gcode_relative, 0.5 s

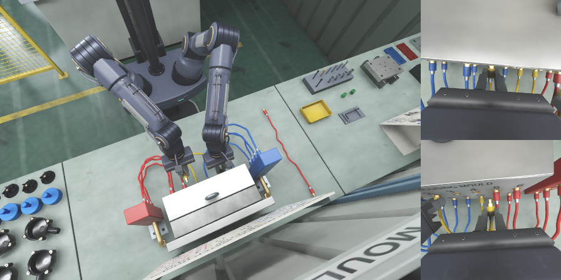R 597 -64 184, 39 0 -92, 0 -100 0, 15. L 637 80 153, 39 0 -92, 0 -100 0, 15. Base. Camera 819 -55 1019, -35 16 -92, 39 92 1

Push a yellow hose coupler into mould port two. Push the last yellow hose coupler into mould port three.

T1 G91 G1 X-0.8 Y-0.1 Z0.5 A0.0 B0.0 C0.0 S0.3
T2 G91 G1 X-0.3 Y-0.1 Z0.2 A0.0 B0.1 C0.1 S29.1
M100 (base) -0.7 0.1 0.0
